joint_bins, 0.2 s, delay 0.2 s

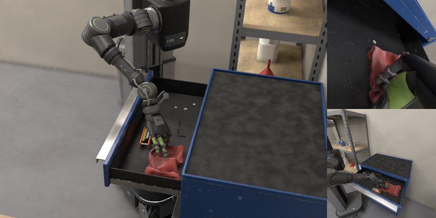R joints 137 71 17 106 -120 -32 49, 513 -313 853, 1 -10 -99, 100 0 1, 40, tips 16 4 114, 25 60 112, 7 60 114, -18 132 87, -40 113 77. Torso joints 769. Camera 1634 -1031 1976, -68 44 -58, 53 85 2

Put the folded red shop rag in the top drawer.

127 127 129 127 128 129 129 16 130 140 126 128 128 128 128 128 128 128 128 128 128 128 128 128
